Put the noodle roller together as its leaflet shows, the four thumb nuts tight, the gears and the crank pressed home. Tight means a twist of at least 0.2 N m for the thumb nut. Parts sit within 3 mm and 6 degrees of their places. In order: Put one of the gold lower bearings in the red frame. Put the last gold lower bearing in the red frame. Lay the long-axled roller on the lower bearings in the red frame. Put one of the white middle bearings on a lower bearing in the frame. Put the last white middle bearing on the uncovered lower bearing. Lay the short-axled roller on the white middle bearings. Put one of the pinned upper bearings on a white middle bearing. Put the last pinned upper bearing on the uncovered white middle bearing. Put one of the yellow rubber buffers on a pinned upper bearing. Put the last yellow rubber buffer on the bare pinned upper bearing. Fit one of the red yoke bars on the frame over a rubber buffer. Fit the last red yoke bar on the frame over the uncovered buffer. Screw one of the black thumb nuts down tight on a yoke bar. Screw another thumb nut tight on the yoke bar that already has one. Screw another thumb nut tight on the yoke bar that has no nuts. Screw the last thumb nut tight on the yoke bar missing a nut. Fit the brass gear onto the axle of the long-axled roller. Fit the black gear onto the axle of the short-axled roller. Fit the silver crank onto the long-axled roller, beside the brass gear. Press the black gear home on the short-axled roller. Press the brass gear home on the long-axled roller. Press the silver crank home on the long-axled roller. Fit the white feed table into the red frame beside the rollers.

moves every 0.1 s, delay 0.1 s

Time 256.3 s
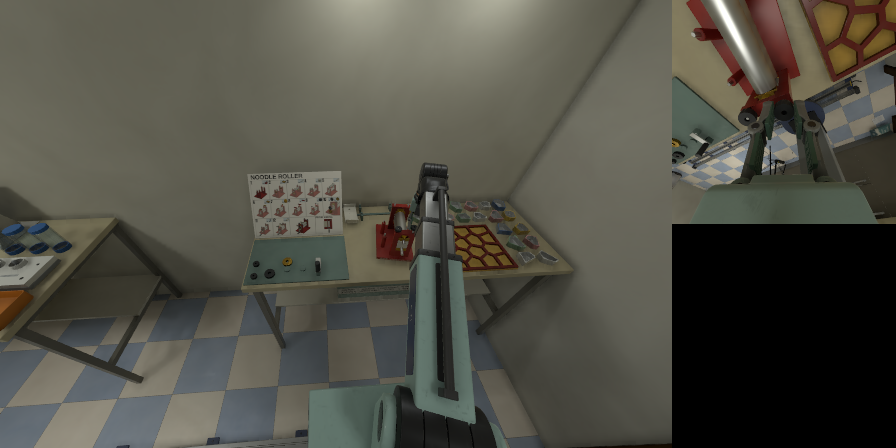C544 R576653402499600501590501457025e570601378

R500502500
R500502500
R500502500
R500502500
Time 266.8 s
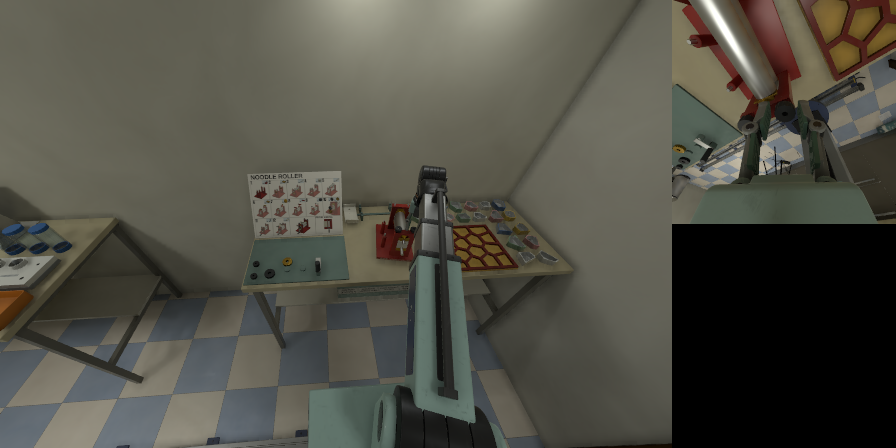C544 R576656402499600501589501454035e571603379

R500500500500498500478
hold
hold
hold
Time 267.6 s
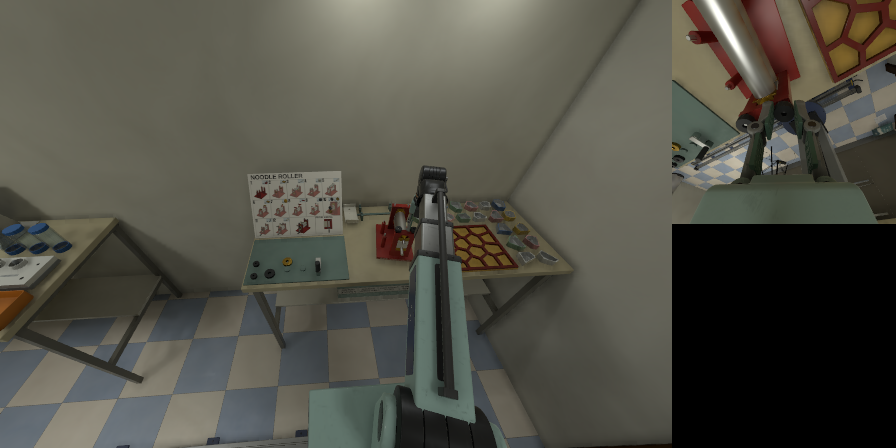C544 R576656402499600501588501453026e571603379

R500500501500556500500
R499500500500566500500
R499500500500570500500
R499500500500571500500
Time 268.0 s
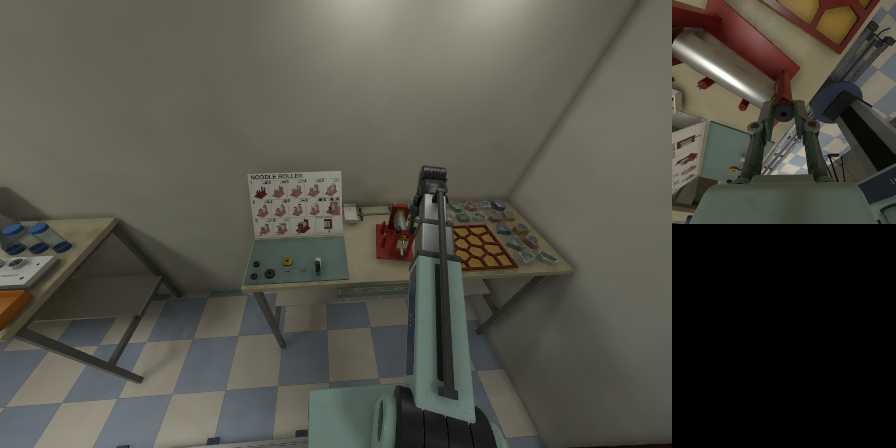C544 R576656402500600501548501412026e571604379

R499500501500572500500
R499500501500572500500
R499500501500573500500
R499500501500573500500
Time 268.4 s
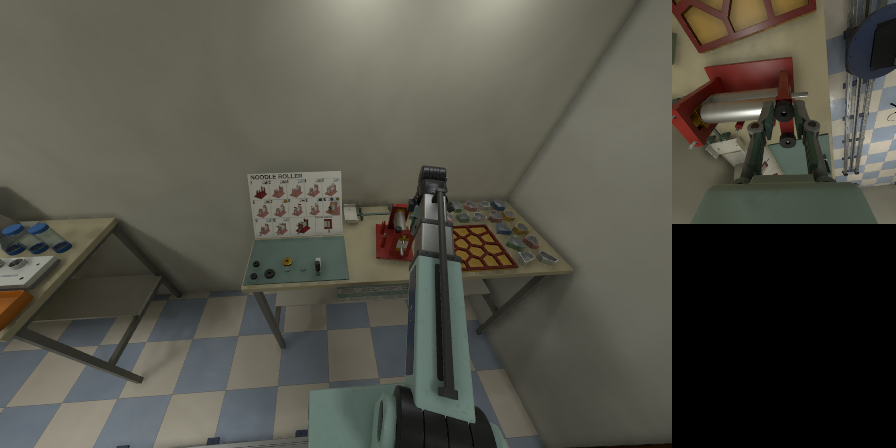C544 R576656402501600501474501404026e571604379

R499500501501573500500
R499500501501572500500
R499500501501572500500
R499500501501572500500
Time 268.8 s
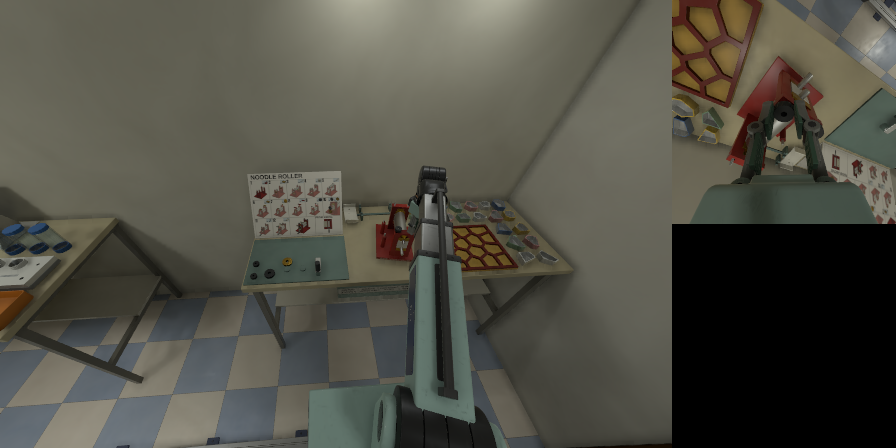C544 R576656402501600500413501450026e570604379

R500500501501573500500
R500500501501573500500
R500500501500573500500
R500500501500572500500
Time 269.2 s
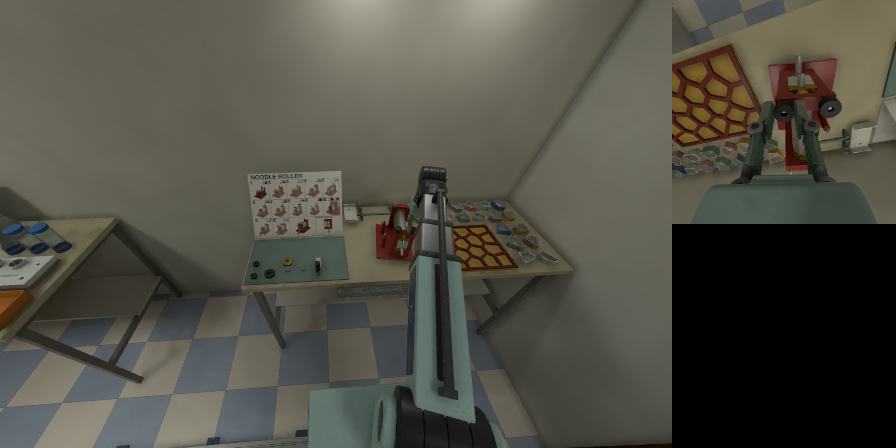C544 R576656402501600500403501525026e570604378

R500500501500572500500
R500500501501572500500
R500501501501573500500
R500501501500573500500
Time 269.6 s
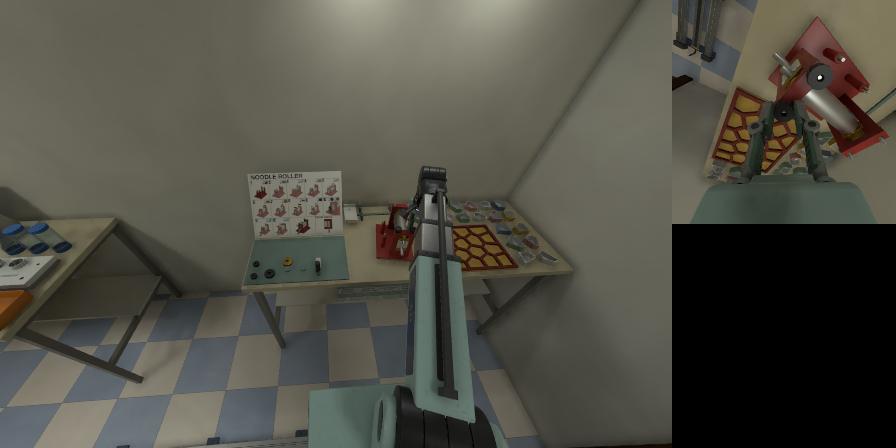C544 R576656403501600499457501590026e570604378

R500501501500573500500
R500501501500572500500
R500501500500572500500
R500501500500572500500
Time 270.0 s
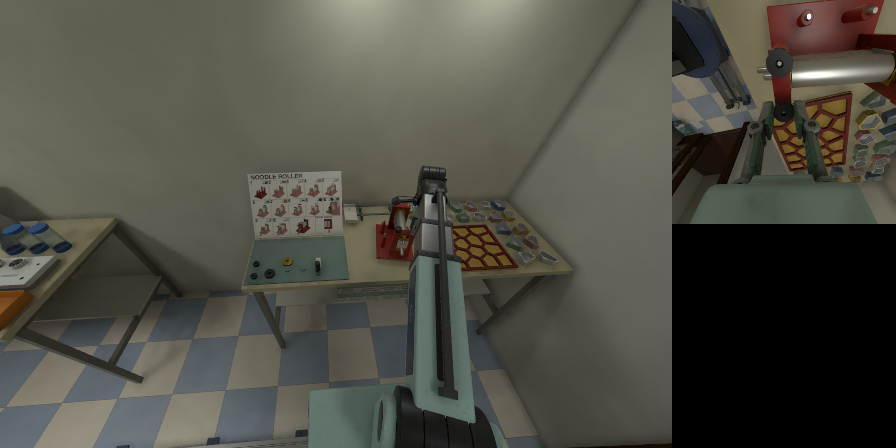C544 R576656403500600499533501595026e570604379

R500501500500573500500
R500501500500573500500
R500501500500571500500
R500501500500562500500
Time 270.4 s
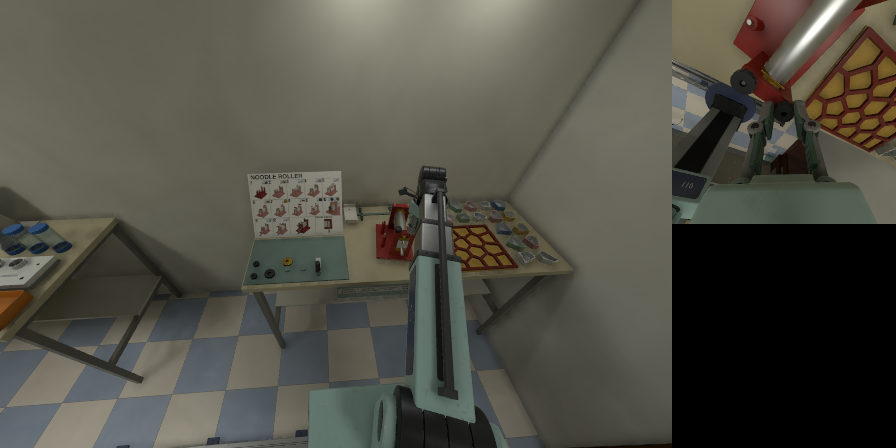C544 R576656403499600499590501545026e571604379

R500501500500549500500
R500501500500532500500
hold
hold
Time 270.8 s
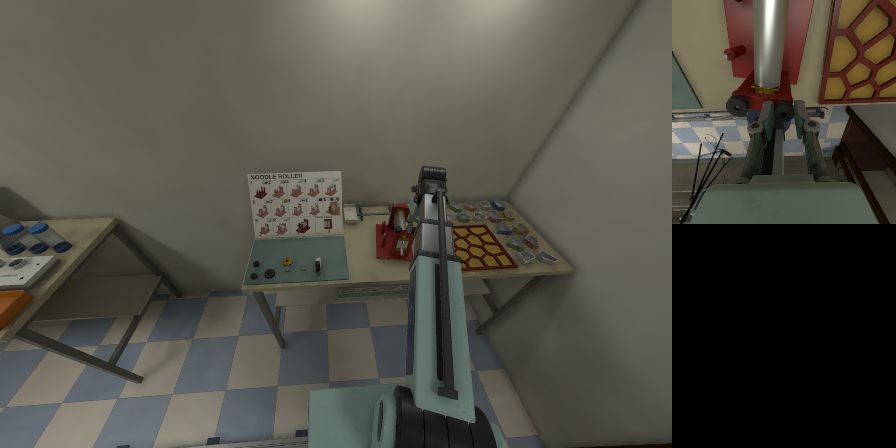C544 R576656403499600500600501504026e571604379

hold
hold
hold
R500500500500499500514
R500500500500499500509
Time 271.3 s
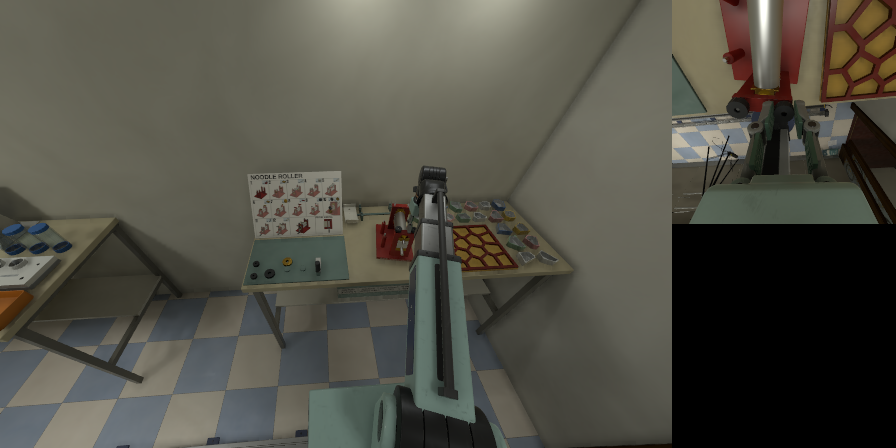C544 R576656403499600500600501501026e571604379

hold
hold
R500500500500494500500
R500501500500484500500
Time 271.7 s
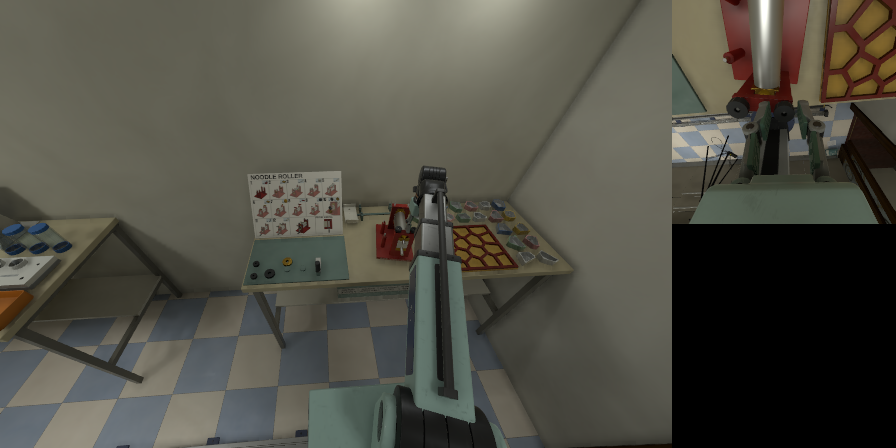C544 R576656403499600500600501501035e571604379

R500501500500468500500
R500500500500452500500
R500500500500439500500
R500500500500432500500
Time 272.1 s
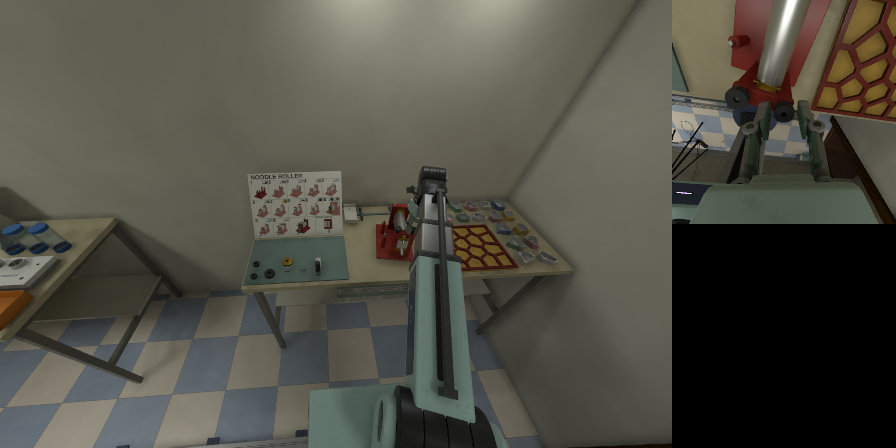C544 R576656403499600499590501543035e571604379

R499500500500429500500
R499500500500428500500
R500500500500428500500
R500500500500427500500
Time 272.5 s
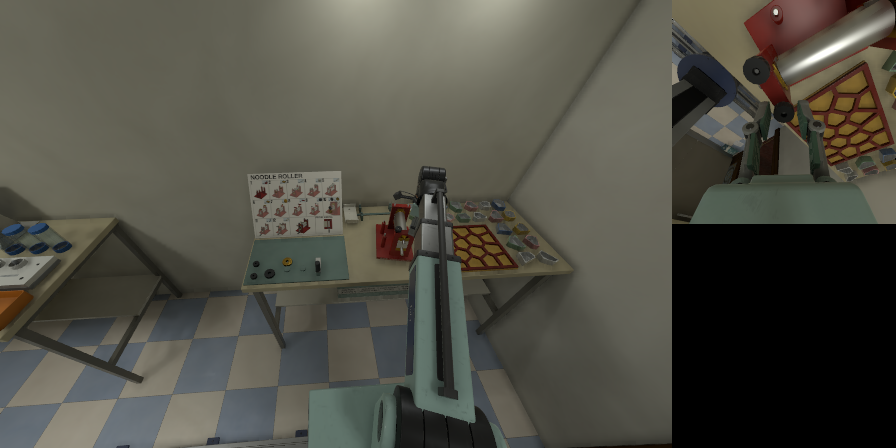C544 R576656403499600499544501590035e570604379

R501500500500427500500
R500499500500427500500
R500499500500428500500
R500500500500428500500
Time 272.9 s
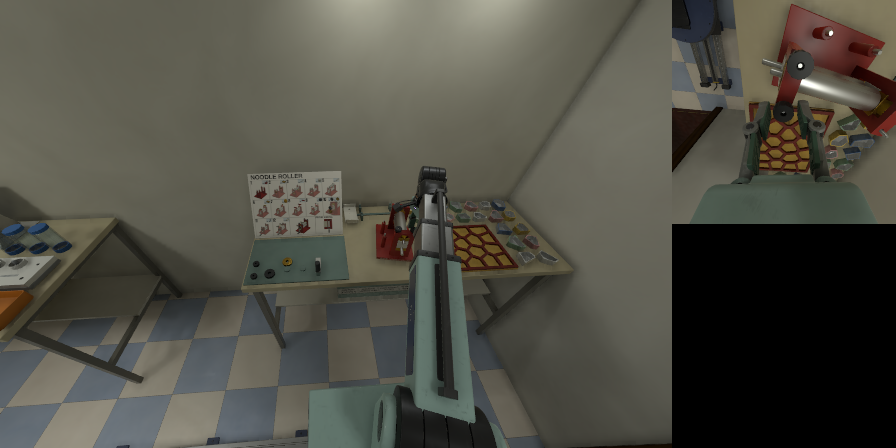C544 R576656403501600499459501591035e571604379

R500500500500428500500
R500500500500428500500
R500500500500428500500
R500500500500428500500
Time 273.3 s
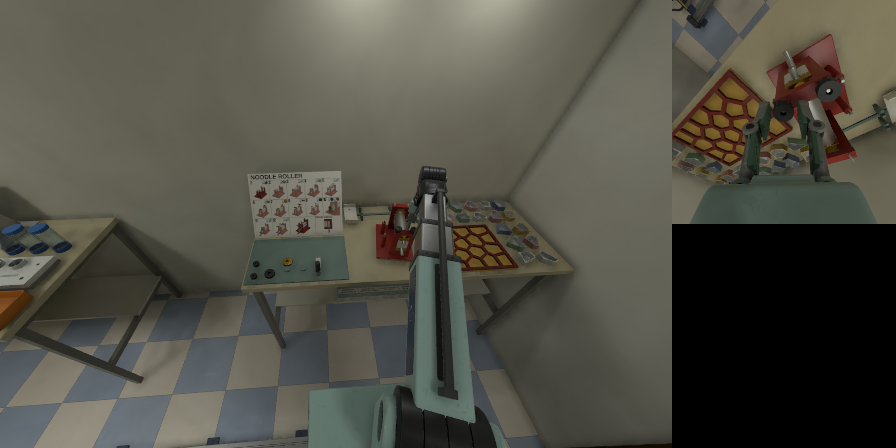C544 R576656403501600500407501537035e571604378

R500500500500427500500
R500500500500427500500
R500500500500427500500
R500500500500428500500
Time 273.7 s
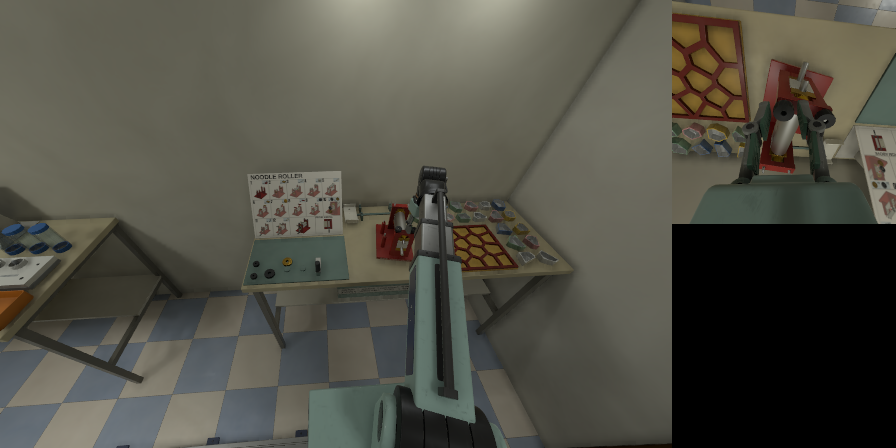C544 R576656402501600500405501470035e571604379

R500500500500428500500
R500501500500428500500
R500501500500428500500
R500500500500427500500
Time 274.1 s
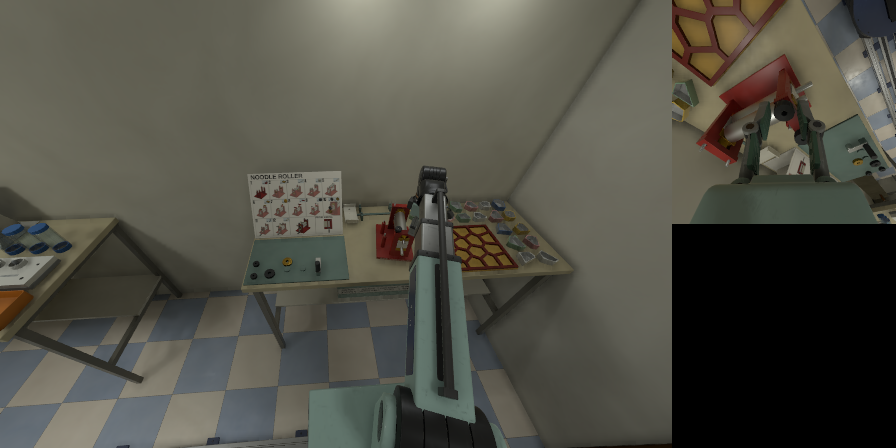C544 R576656402500600501461501408035e571604379

R500500500500427500500
R500500500500427500500
R500500500500428500500
R500500500500428500500
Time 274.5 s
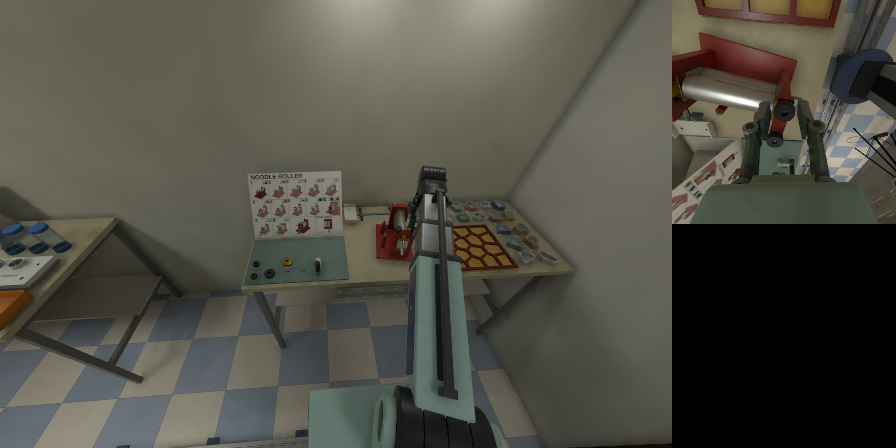C544 R576656402500600501529501404035e571604379

R500500500501434500500
R500500500501444500500
R500500500500459500500
R500500500500476500500
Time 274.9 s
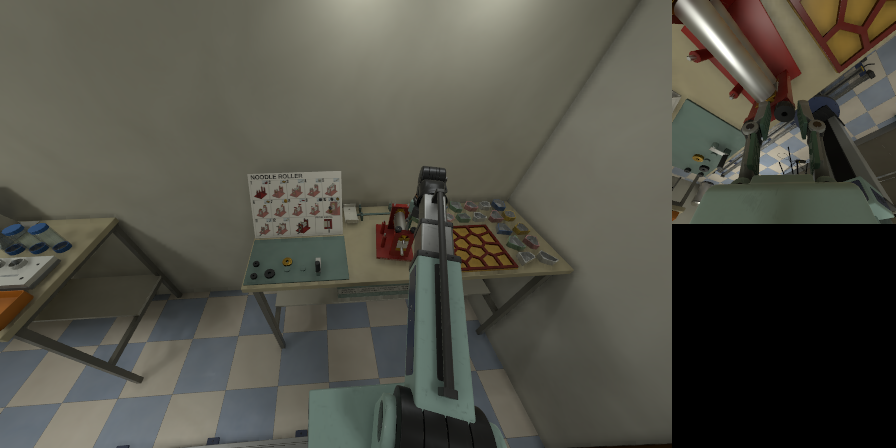C544 R576656402499600501586501448035e571604379

hold
hold
R500500500500499500479
hold
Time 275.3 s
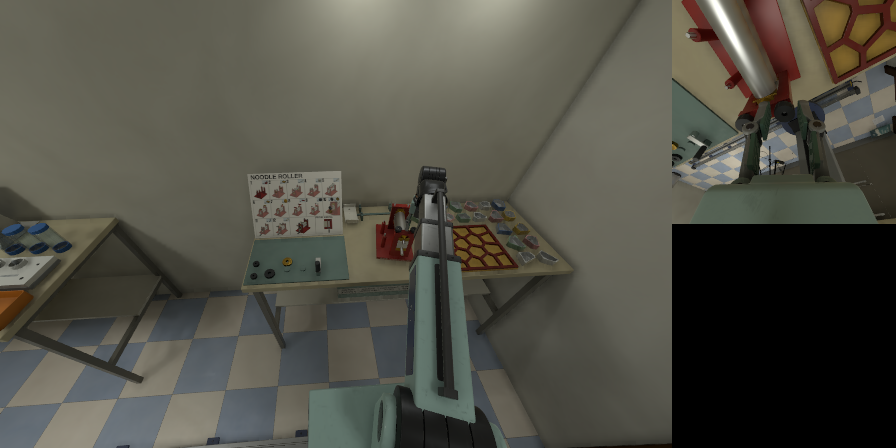C544 R576656402499600501590501457035e571604379

hold
hold
hold
hold
R499500500500506500500
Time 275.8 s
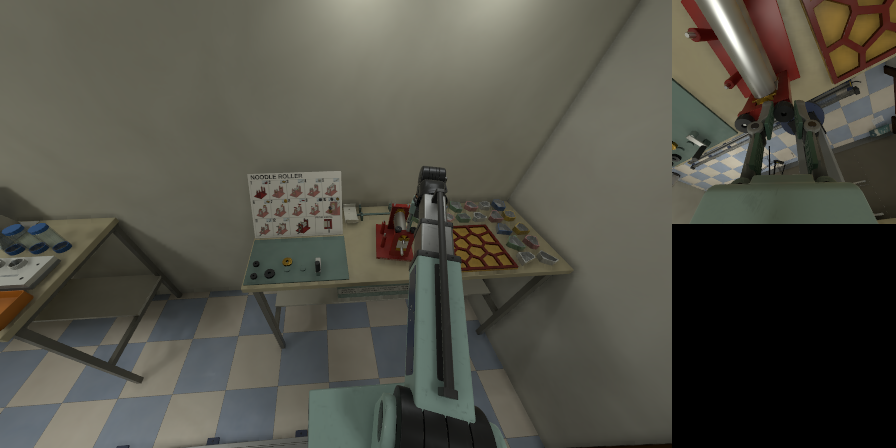C544 R576656402499600500590501457026e570604379

R499500500500516500500
R499500500500532500500
R499500500500549500500
R499500500500562500500
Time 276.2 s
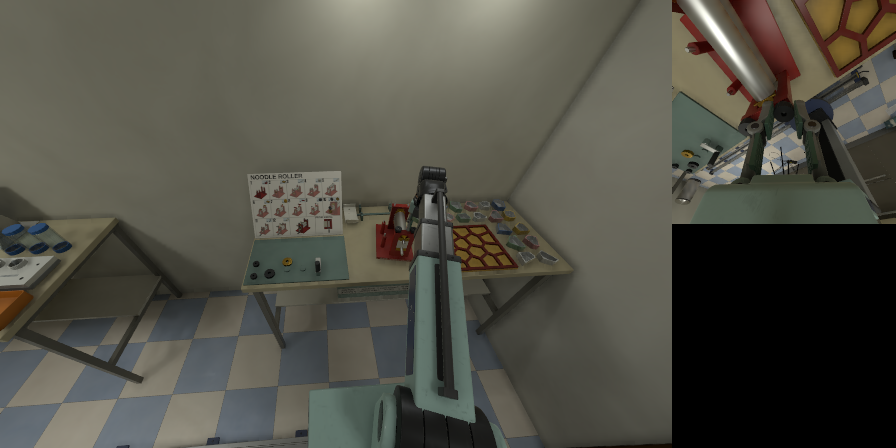C544 R576656402499600501576501435026e570604379

R499500500500569500500
R499500500500572500500
R499500500500573500500
R499500500500573500500
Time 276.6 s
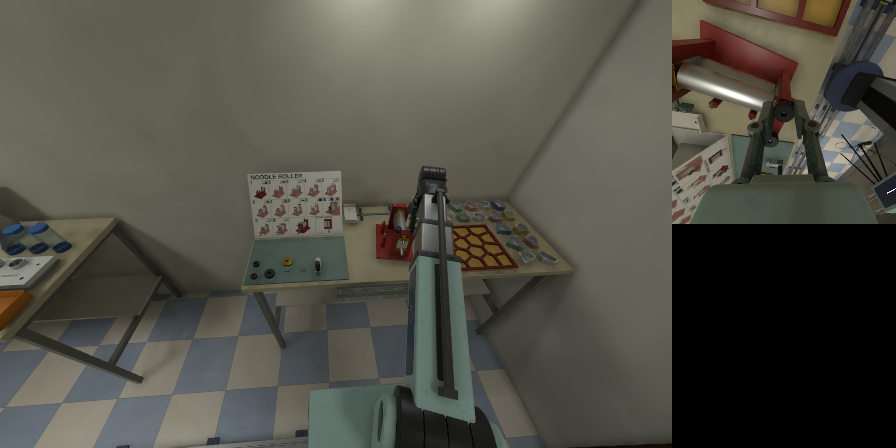C544 R576656402500600501522501402026e570604379

R499500500500573500500
R499500500501573500500
R499500501501573500500
R499500501501573500500
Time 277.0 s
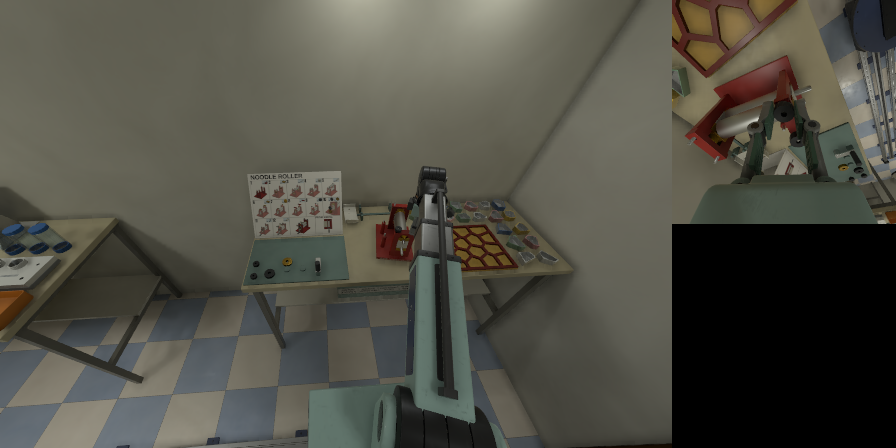C544 R576656402501600501447501415026e571604379

R499500501500573500500
R499500501500573500500
R499500501500573500500
R499500501501573500500
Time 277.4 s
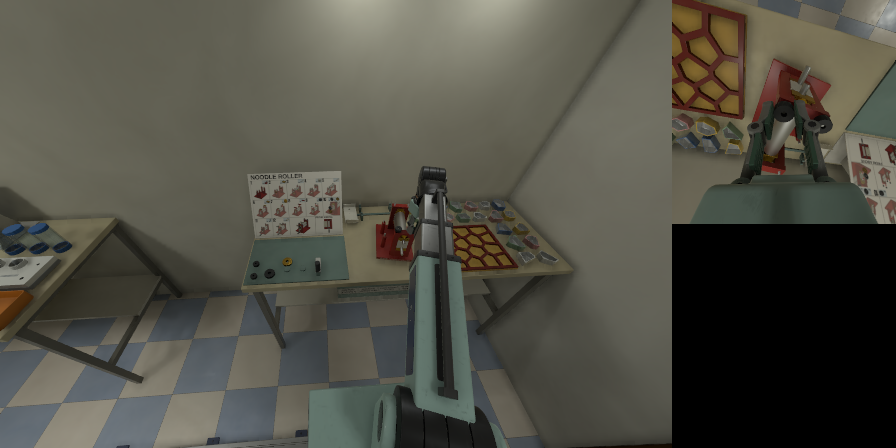C544 R576656402501600500401501486026e571604379

R499500501501573500500
R500500501501574500500
R500500501500574500500
R500500501500573500500
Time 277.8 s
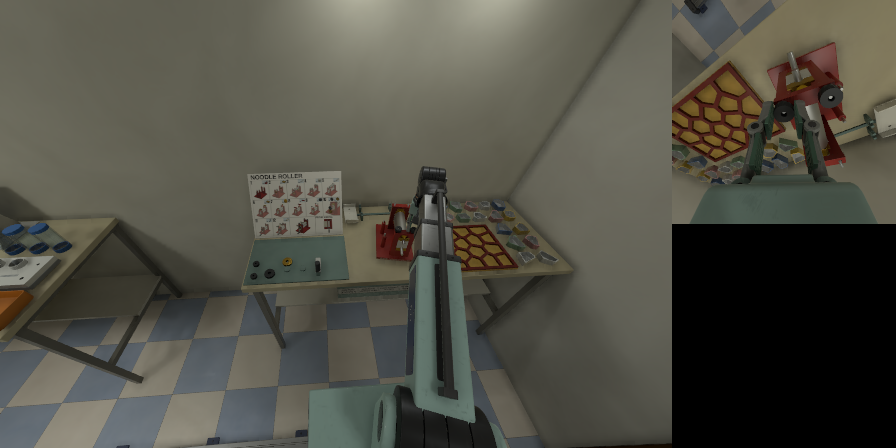C544 R576657403501600499420501560026e570604378

R500500501500573500500
R500500501500573500500
R500500501500573500500
R500500501500573500500
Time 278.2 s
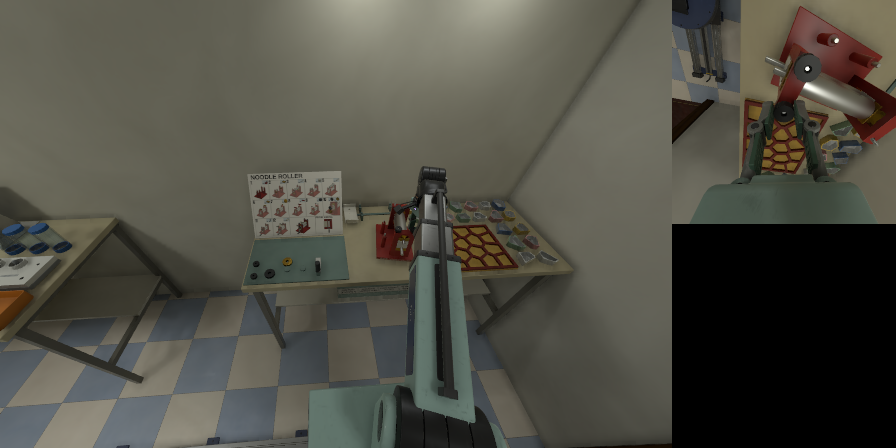C544 R576657403500600499485501599026e570604379

R500500501500573500500
R500500501500572500500
R500500501500572500500
R500500501500572500500
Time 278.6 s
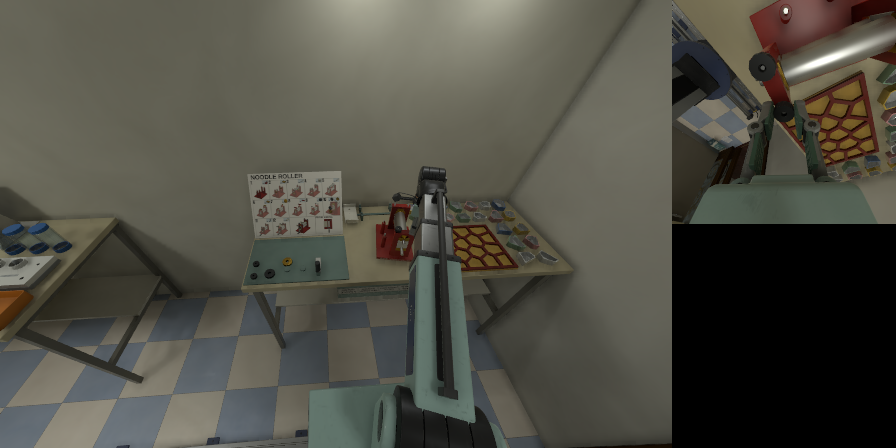C544 R576657403499600499559501581026e570604379

R500500500500573500500
R500500500500567500500
R500500500500557500500
R500500500500540500500
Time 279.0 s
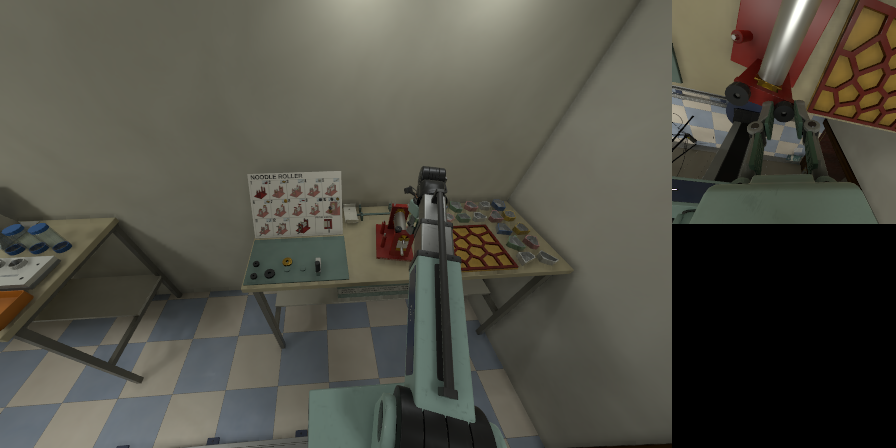C544 R576657403499600500598501521026e571604379

R500500500500524500500
hold
hold
hold
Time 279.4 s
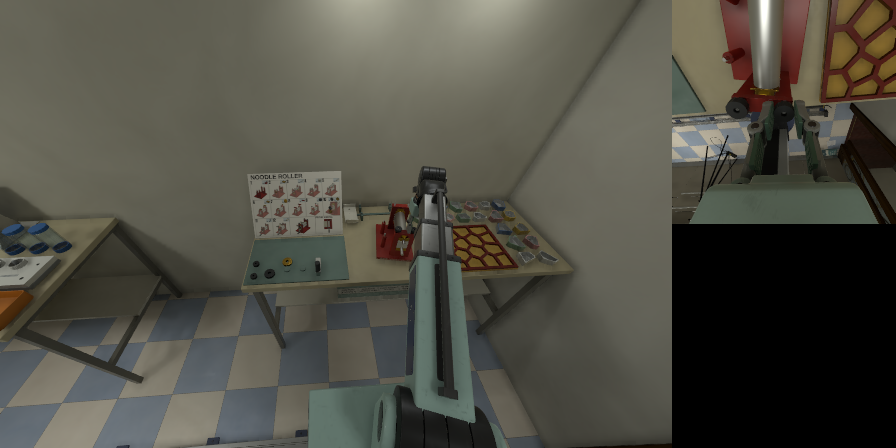C544 R576657403499600500600501501026e571604379

hold
hold
R500500500500500500514
R500500500500500500509
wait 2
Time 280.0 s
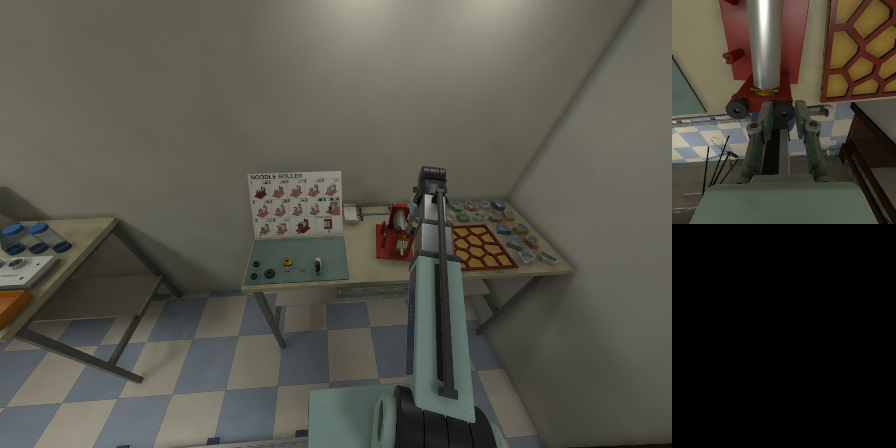C544 R576657402499600500600501501035e571604379

R500500500500494500500
R500500500500484500500
R500500500500468500500
R500500500500451500500
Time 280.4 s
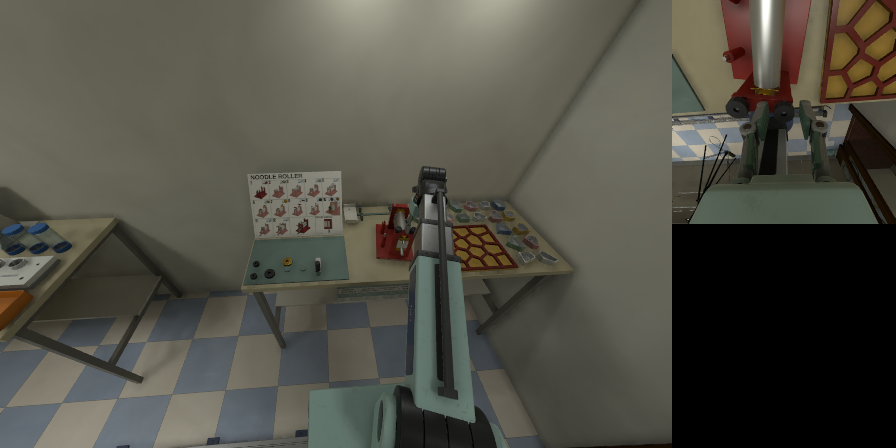C544 R576657403499600500600501509035e571604379

R499500500500439500500
R499501500500432500500
R500501500500429500500
R500501500500428500500
